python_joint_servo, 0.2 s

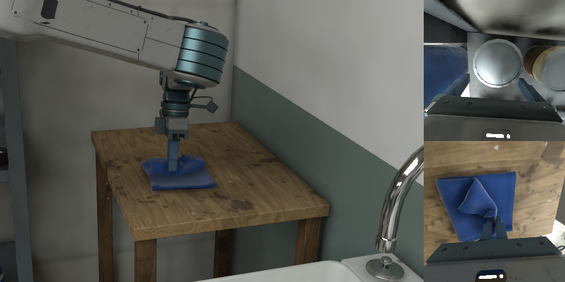R joints -18 73 82 79 -80 87, 355 -680 891, -16 8 -98, -98 9 16, 8. L joints 43 23 66 17 -110 -10, 685 462 980, 0 0 -100, 0 -100 0, 110. Torso joints 844. Camera -880 -326 1439, 88 -32 -35, -33 -94 4
right.servo_j([-0.308, 1.274, 1.438, 1.380, -1.392, 1.513])
right.gripper.move(0.008)
left.servo_j([0.757, 0.397, 1.145, 0.305, -1.926, -0.172])
left.gripper.move(0.110)
torso.move(0.844)

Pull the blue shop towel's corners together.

right.servo_j([-0.302, 1.268, 1.434, 1.375, -1.398, 1.510])
right.gripper.move(0.030)
left.servo_j([0.756, 0.398, 1.146, 0.305, -1.926, -0.172])
